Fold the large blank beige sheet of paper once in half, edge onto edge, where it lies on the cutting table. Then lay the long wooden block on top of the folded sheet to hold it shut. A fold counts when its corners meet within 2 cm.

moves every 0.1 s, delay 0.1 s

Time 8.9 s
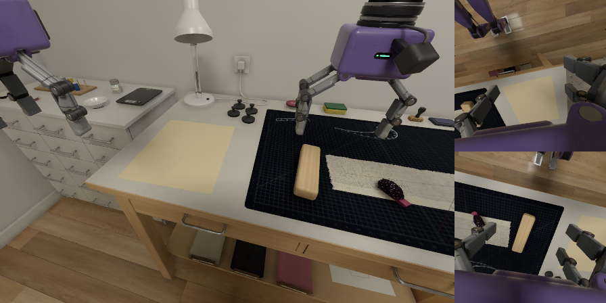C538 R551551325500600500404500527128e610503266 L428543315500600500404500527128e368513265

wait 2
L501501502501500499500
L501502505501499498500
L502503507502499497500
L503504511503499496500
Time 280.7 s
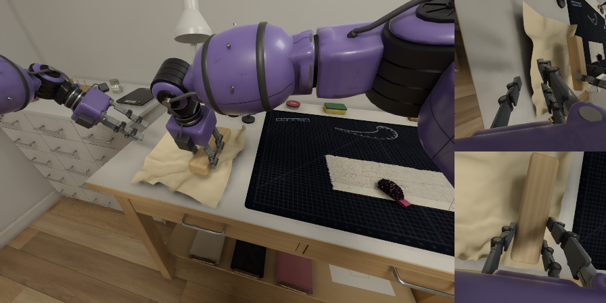C538 R483590358512593535594500467060e551516303 L424589386572567519569430482048e380524293

R497495521 L509510527502493480500
R497497513 L506506517502495488500
L503502506501498495500
hold
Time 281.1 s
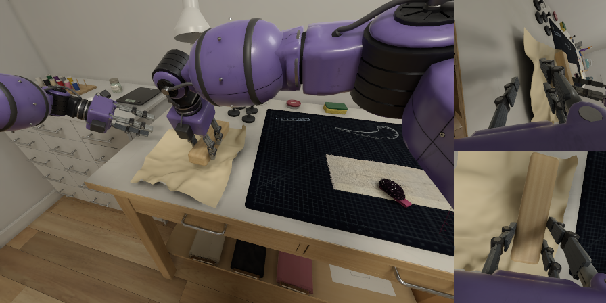C538 R482589364512593535594500467060e548516303 L426592394582551526555418484050e383531299

L501500498
hold
hold
L500501499
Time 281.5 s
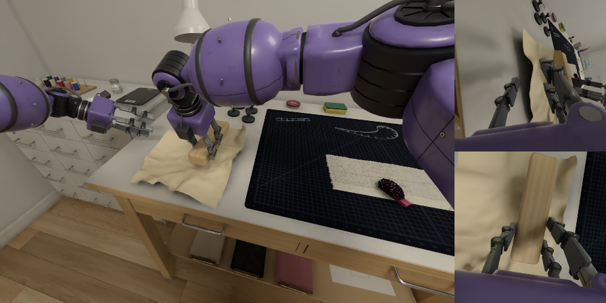C538 R482589364512593536594500467060e548516303 L426592394582551526555418484050e383531299

hold
hold
hold
R495506501 L502503498
R490512502 L504506497
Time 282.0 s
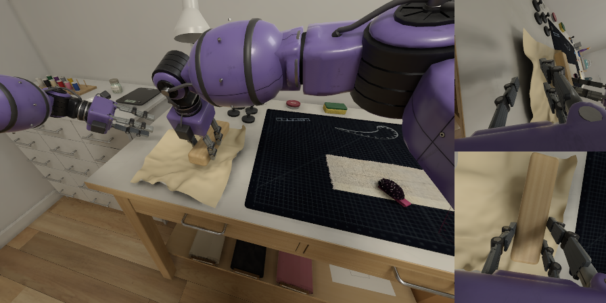C538 R482589364512593536594500467060e547517303 L426592393582551526555418484050e383531298

R488515503 L504507497
R490514503 L504507498
R493513501 L504506498
R496511501 L505506497
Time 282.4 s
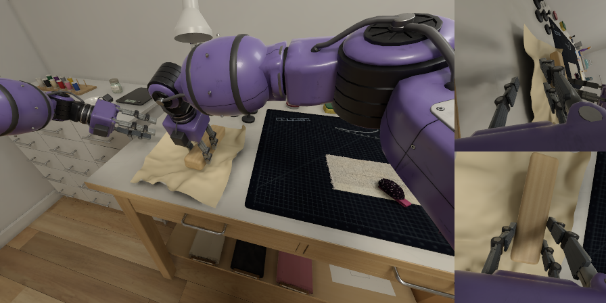C538 R478596366512593535594500467060e542521304 L428595392582551526555418485050e383532298

R498509501500500500500 L505506497
R499509500 L504506498
R500509500 L504506498
R500508499 L505506497
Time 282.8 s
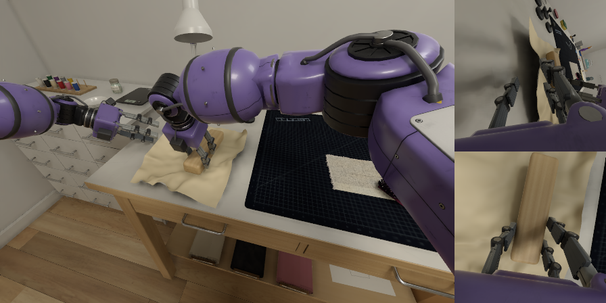C538 R477600366512593535594500467060e541524305 L430598391582551526555418484050e382532298

R500506499 L503504498
hold
hold
hold
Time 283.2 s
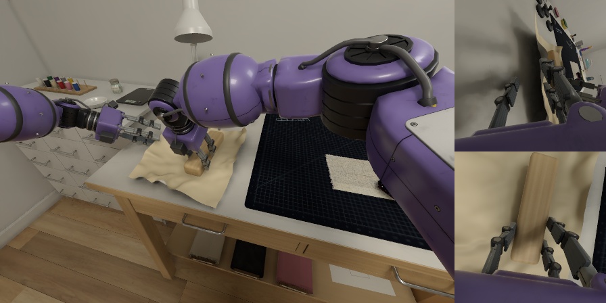C538 R477601366513592537594500467060e541524305 L431599391582551526555418484050e382532298

hold
hold
L500500501
hold
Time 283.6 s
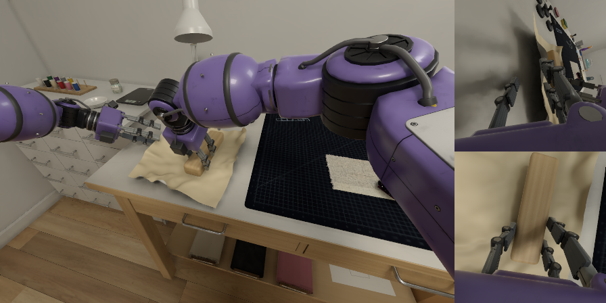C538 R477601366513592537594500467060e541524305 L431599391582551526555418484050e382532298

hold
L500500501
hold
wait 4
L507497500500500500497
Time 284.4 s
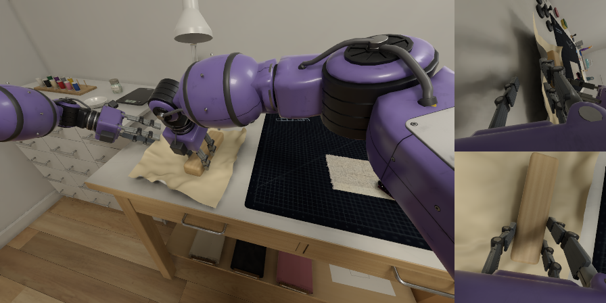C538 R477601366513592537594500467060e541524305 L431599391582551526555418484050e382532298

L513493500499501500500
L515492500499501501494
L515493500499501501485
L515494500499502500500
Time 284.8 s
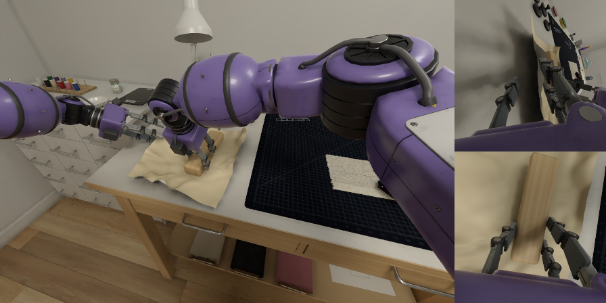C538 R477601366513592537594500467060e541524305 L436596391582552525556419485041e383531298

L514496500499503500486
L513496500499504501500
L512495499499506502480
L511494499498506504500
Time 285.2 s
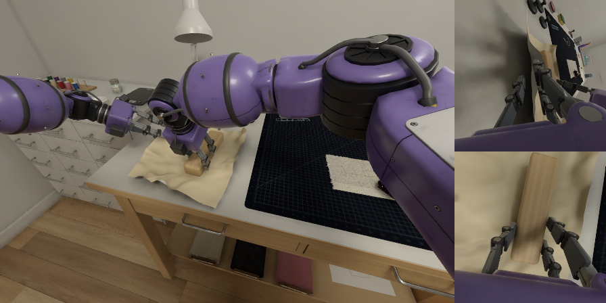C538 R477601366513592537594500467060e541524305 L442594390583553519556419483020e385530301

L509492500498506506492
L509489499499506508500
L510487499499506509500
L511485498499506510500
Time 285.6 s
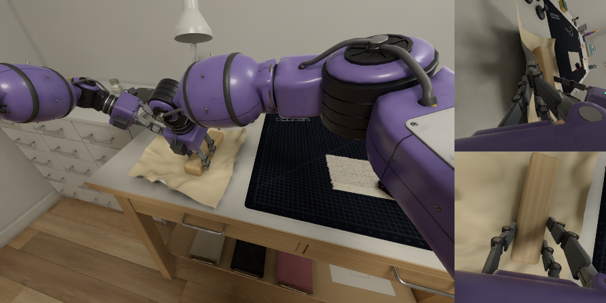C538 R477601366513592537594500467060e541524305 L446590390578561511562424479003e388527303

L512485498499506511500e510484506
L513486497499505512500
L514486497499504512500
L515488496500503513500
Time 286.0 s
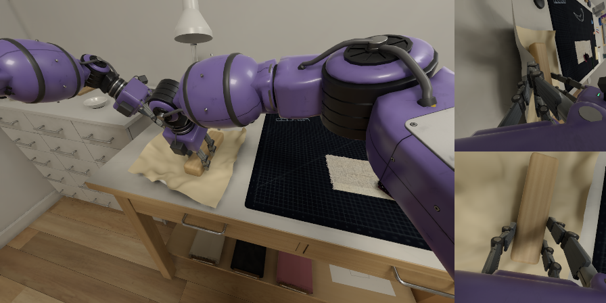C538 R477602366513592537594500467060e541525305 L452583389568574504572435474003e392521306

L516489496500503513500
L516489496500503512500
L515490497500503511500
L509493498500502507500
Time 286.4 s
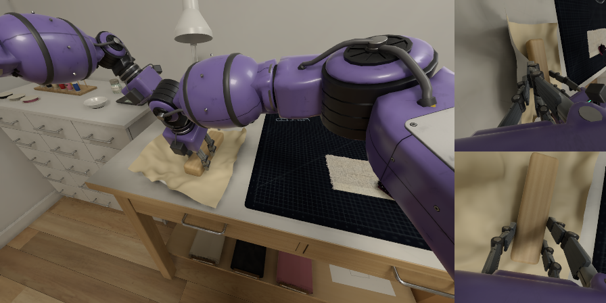C538 R477602366513592537594500467060e541524305 L458578387553585502582450471003e396516308

hold
hold
hold
L501501500
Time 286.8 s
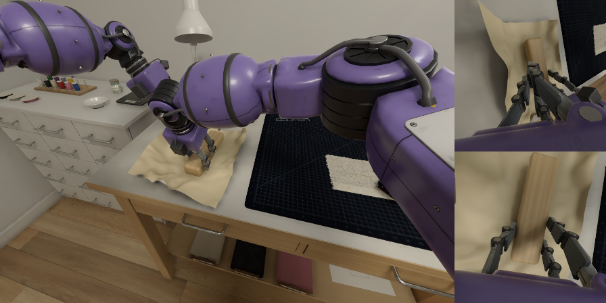C538 R477602366513592537594500467060e541524305 L460577386549587501583453470003e397515308

hold
hold
hold
L500500501
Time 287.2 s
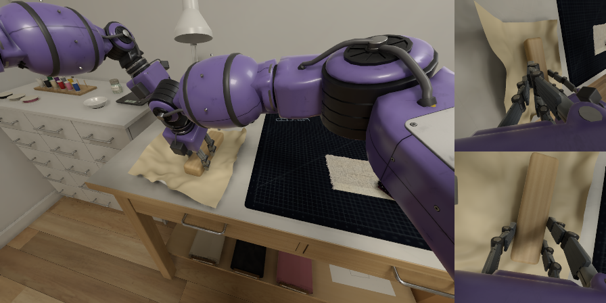C538 R477602366513592537594500467060e541524305 L460577386549587501583453470003e397515308

hold
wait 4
L497500501
L482500503499499494500
R500502499 L466499505498498488500
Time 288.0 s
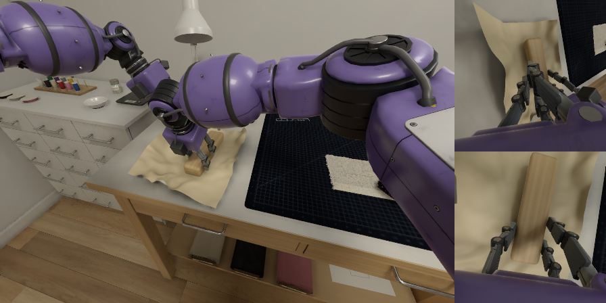C538 R477602366513592537594500467060e541524305 L459577386550586501583452470003e395516308

R501492499499499500500 L457500505498497486500
R503481499499497500500 L459501504499497485500
R507475499500494500500 L465507502498498485500
R511476498501489500500 L470513499498498485500
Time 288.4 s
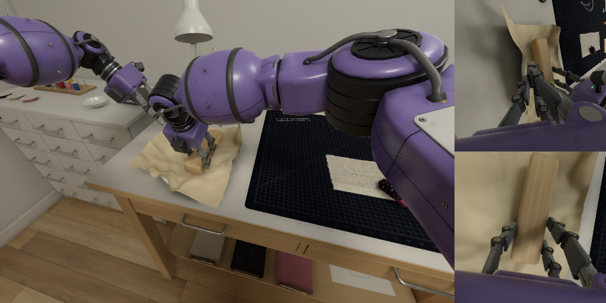C538 R478597366511593536595500470060e545521304 L442577388568574501572435475003e390523304

R517483497501480500500 L474521498498497486500
R523489496500471500500 L477525497497497486500
R527493495500466500500 L483527496497497487500
R529494494500463500500 L488526496498498489500e503520506
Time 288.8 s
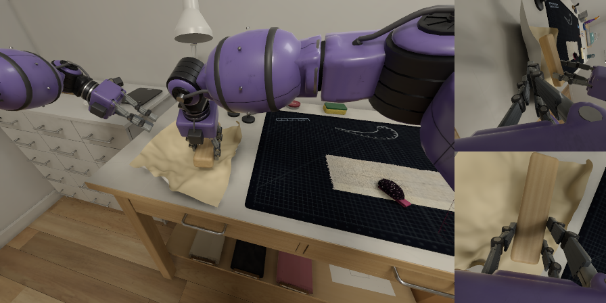C538 R486590364498593538600500505060e564518301 L431586387582557501557420480003e389532305

R530494494500462499500 L494525496498499492500
R529494494500461499500 L500524496499499494500
R528497495500462499500 L503524495499500496500
R526500496500464499500 L505521496499500497500
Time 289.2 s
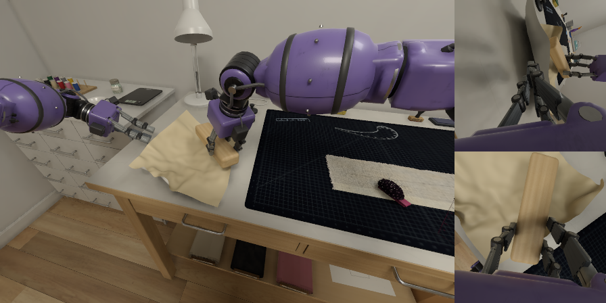C538 R498589361478593530580500560060e583523295 L428597386588547502547413483003e390540307

R523505498500467498500 L504513498499500498500
R519510500499471498500
R513514502499478498500
R508516502500485498500 L499500499
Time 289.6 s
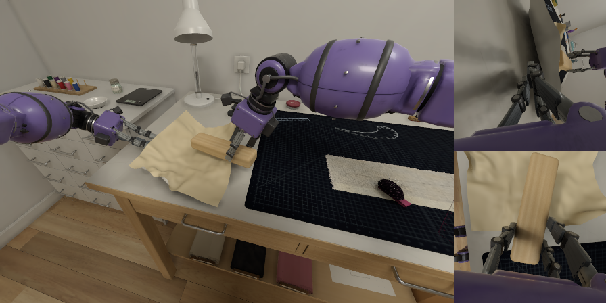C538 R508592361469594515544500590060e588530294 L430602385589545501545412484003e391542308

R504516501500491498500e496506503
R501514501
R500512500
R500512499 L500500500
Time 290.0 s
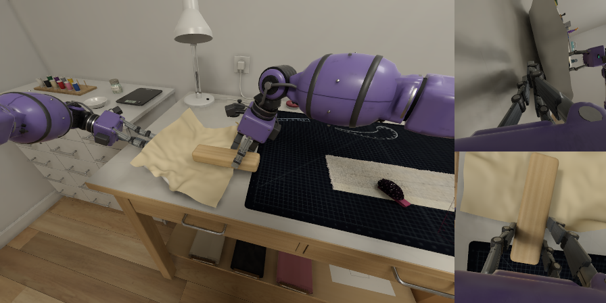C538 R509599362470595511533500594060e587533295 L430602385589545501545412484003e391542308

R501508499
R501505500
hold
hold
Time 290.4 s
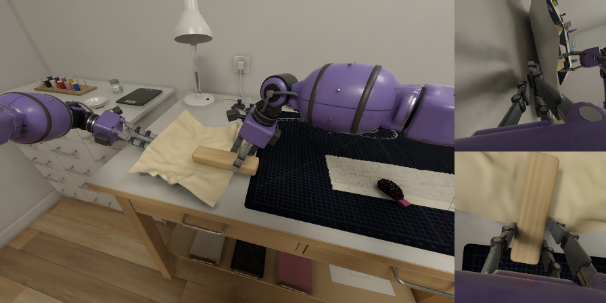C538 R509601362467594512533500594060e588534294 L430602385589545501545412484003e391543308

R501502500499500497500
hold
hold
hold
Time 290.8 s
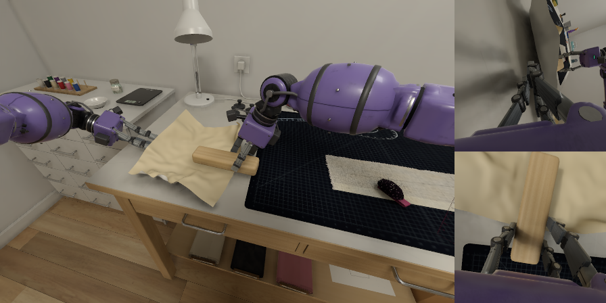C538 R509601362468594512533500594060e588534294 L430602385589545501545412484003e391543308

hold
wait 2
L510498498
L520496495
L524494494
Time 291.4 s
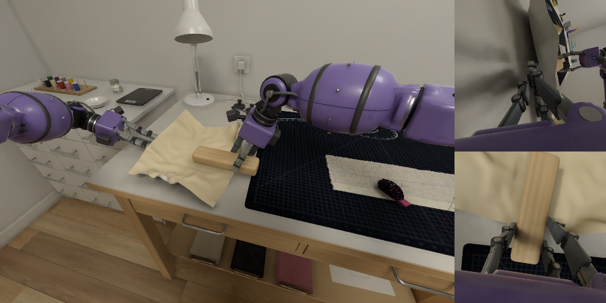C538 R509601362468594512533500594060e588534294 L434601384589545501545412484003e390540306

L523492494499501500500
L521490494499502500500
L520487495499502500500
L519485495499503501500
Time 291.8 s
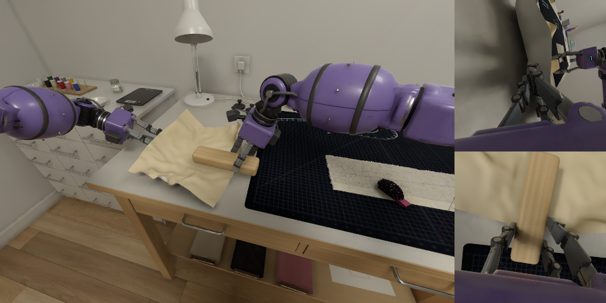C538 R509601362468594512533500594060e588534294 L443597381589545499545412484003e388536305

L519483495498503501500
L519482495498503501500
L519482495498504501500
L520482494498505502500
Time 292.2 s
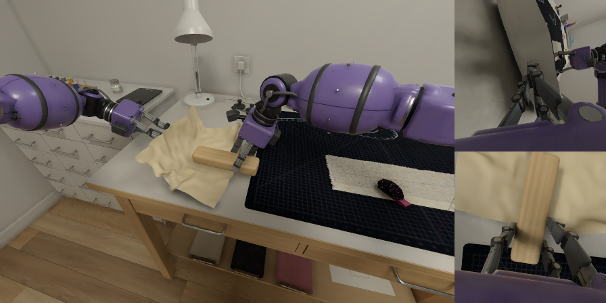C538 R509601362468594512533500594060e588534295 L452589379588547493545412484003e388532305

L522484494499505503500
L524485493499504504500e505487502
L525487493499504504500
L526490493499504505500
